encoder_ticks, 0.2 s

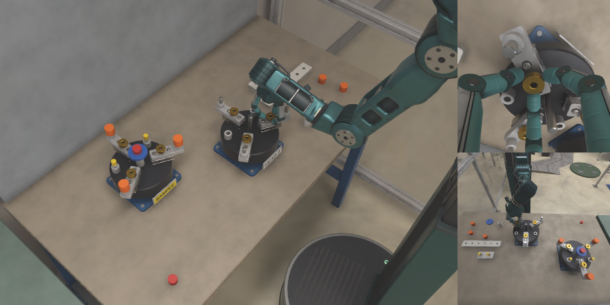R joints 3 15 94 -42 -106 -101, 455 -91 136, 0 0 -100, 9 100 0, 28, tips 0 -23 152, 19 11 152, -20 12 152. Torso joints 820. Camera 120 824 1221, 28 -53 -80, -88 -48 1
2083,2221,3117,1571,842,899,28,0,-23,152,19,11,152,-20,12,152,820

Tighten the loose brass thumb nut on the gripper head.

2087,2174,3184,1619,971,712,30,0,-24,152,21,12,152,-21,13,152,820
